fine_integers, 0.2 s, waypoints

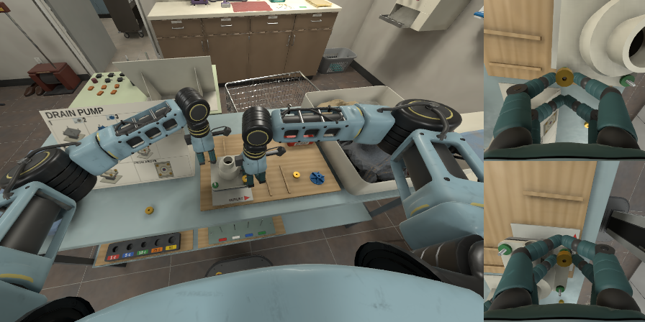R 384 -84 118, 0 0 -100, -99 -10 0, 0, tips 19 -8 126, 19 2 124, -19 18 131, -19 -18 131. L 485 57 118, 0 0 -100, -99 -11 0, 19, tips 19 18 130, 19 -18 131, -19 -5 126, -19 5 126. Base. Head -9 54. Camera 126 -12 585, 57 -9 -82, -15 -99 0
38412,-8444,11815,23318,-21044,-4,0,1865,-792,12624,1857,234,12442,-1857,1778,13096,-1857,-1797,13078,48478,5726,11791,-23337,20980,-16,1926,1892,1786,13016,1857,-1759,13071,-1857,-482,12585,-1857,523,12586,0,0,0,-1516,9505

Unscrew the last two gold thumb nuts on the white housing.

38386,-8357,11846,23287,-21095,-65,0,1865,-792,12574,1857,134,12242,-1857,-169,12096,-1857,105,12078,48596,5669,11916,-23300,21078,48,571,1892,1438,12865,1857,-1164,12822,-1857,-185,12386,-1857,225,12388,28,4,2,-1518,9503
